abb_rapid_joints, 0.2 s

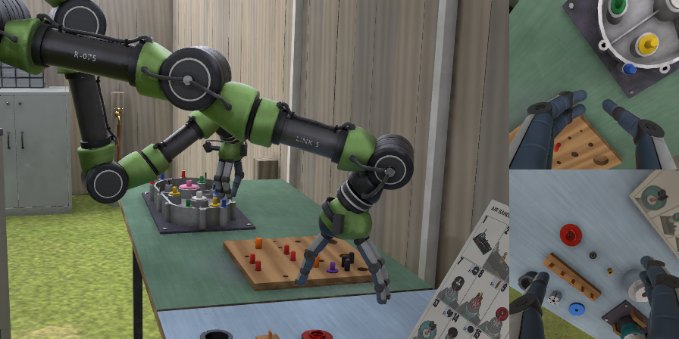R joints 3 72 3 11 -114 18, 707 -237 134, 0 -1 -100, 94 -34 0, 126, tips 0 -75 146, 12 74 147, -12 74 147. L joints 29 3 122 -22 -96 -149, 417 445 123, -3 -6 -100, 37 92 -7, 22, tips 0 20 145, 12 -19 147, -12 -19 147. Torso joints 655. Base. Camera 668 -1392 567, -10 97 -20, 99 11 3
T_ROB_R: MoveAbsJ [3.2,72.4,3.3,11.3,-114.0,17.8], vmax, fine, tool0;
T_ROB_R: g_MoveTo 126.1;
T_ROB_R: Set_thumb [0.0,-74.9,145.6];
T_ROB_R: Set_index [11.5,73.6,146.7];
T_ROB_R: Set_middle [-11.5,73.6,146.7];
T_ROB_L: MoveAbsJ [28.7,3.1,122.4,-22.2,-95.8,-149.0], vmax, fine, tool0;
T_ROB_L: g_MoveTo 22.4;
T_ROB_L: Set_thumb [0.0,20.5,145.5];
T_ROB_L: Set_index [11.5,-18.9,146.7];
T_ROB_L: Set_middle [-11.5,-19.2,146.7];
Set_torso [655.0];
Set_base [0.0,0.0,0.0];

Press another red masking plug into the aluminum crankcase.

T_ROB_R: MoveAbsJ [3.2,72.3,3.5,11.3,-114.1,17.8], vmax, fine, tool0;
T_ROB_L: MoveAbsJ [19.5,5.2,119.8,-22.2,-95.5,-148.7], vmax, fine, tool0;
T_ROB_L: Set_thumb [0.0,19.9,145.4];
T_ROB_L: Set_index [11.5,-19.0,146.6];
T_ROB_L: Set_middle [-11.5,-19.3,146.6];
